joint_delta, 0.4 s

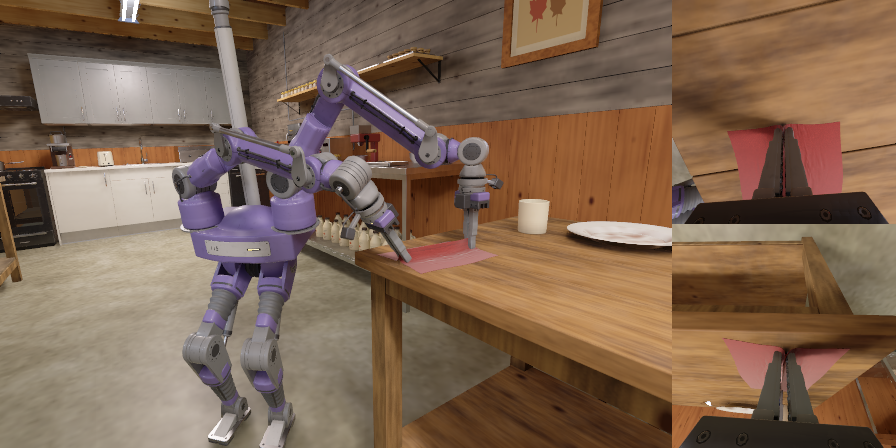R joints -60 67 98 26 74 -76, 219 559 766, -37 44 -82, -77 -64 0, 7. L joints 76 37 125 10 88 -126, 83 723 763, 0 0 -100, 77 64 0, 2. Torso joints 221. Camera 1043 594 1021, -95 -23 -21, -23 97 -4

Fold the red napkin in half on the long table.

R497493499495497501498 L503495497505497497502
